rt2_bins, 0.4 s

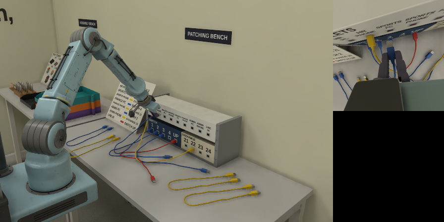R 657 154 920, 56 -3 -83, -4 -100 1, 14. Base. Camera -251 -969 1446, 62 71 -33, 75 -66 0

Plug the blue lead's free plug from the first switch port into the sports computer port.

0 142 123 119 128 128 132 227 128 128 128
